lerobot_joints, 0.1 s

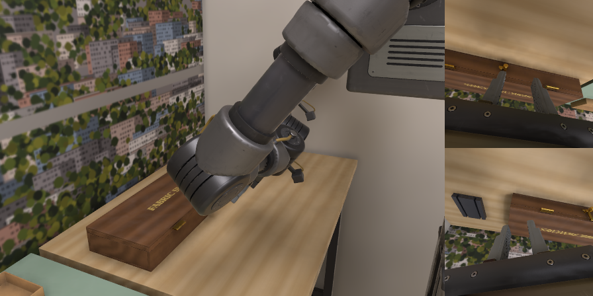R joints 59 47 -93 129 -70 -62 136, 428 -267 179, 51 1 -86, -36 91 -20, 30. L joints 39 11 -103 108 23 -96 81, 387 2 116, 56 0 -83, -1 100 -1, 45. Torso joints 944. Base. Camera 42 770 553, 42 -83 -35, -89 -45 -1
{"right_j1.pos": 59.2, "right_j2.pos": 47.4, "right_j3.pos": -93.2, "right_j4.pos": 128.9, "right_j5.pos": -69.8, "right_j6.pos": -62.1, "right_j7.pos": 135.8, "right_grip.pos": 27, "left_j1.pos": 38.8, "left_j2.pos": 11.5, "left_j3.pos": -102.7, "left_j4.pos": 107.6, "left_j5.pos": 22.9, "left_j6.pos": -96.0, "left_j7.pos": 80.6, "left_grip.pos": 41, "t1.pos": 943.6, "forward.pos": 0.0, "left.pos": 0.0, "turn_left.pos": 0.0}

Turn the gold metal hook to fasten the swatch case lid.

{"right_j1.pos": 59.2, "right_j2.pos": 47.4, "right_j3.pos": -93.2, "right_j4.pos": 128.9, "right_j5.pos": -69.8, "right_j6.pos": -62.0, "right_j7.pos": 135.9, "right_grip.pos": 27, "left_j1.pos": 39.7, "left_j2.pos": 11.2, "left_j3.pos": -104.1, "left_j4.pos": 109.6, "left_j5.pos": 22.8, "left_j6.pos": -98.4, "left_j7.pos": 82.1, "left_grip.pos": 41, "t1.pos": 943.6, "forward.pos": 0.0, "left.pos": 0.0, "turn_left.pos": 0.0}
